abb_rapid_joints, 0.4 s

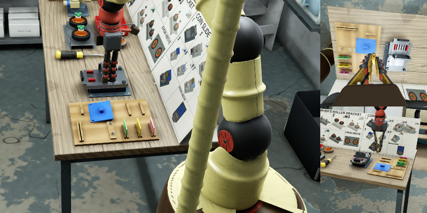R joints -4 23 24 87 -1 47 -73, 628 16 131, 0 0 -100, 98 -21 0, 9. Torso joints 254. Base. Camera -655 734 1113, 65 -48 -60, -53 -84 10
MoveAbsJ [-3.6,22.7,23.8,86.8,-1.2,46.9,-73.3], vmax, fine, tool0;
g_MoveTo 9.5;
Set_torso [253.6];
Set_base [0.0,0.0,0.0];

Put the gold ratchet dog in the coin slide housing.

MoveAbsJ [-2.4,24.5,23.2,84.6,-1.0,47.8,-91.3], vmax, fine, tool0;
g_MoveTo 0.0;
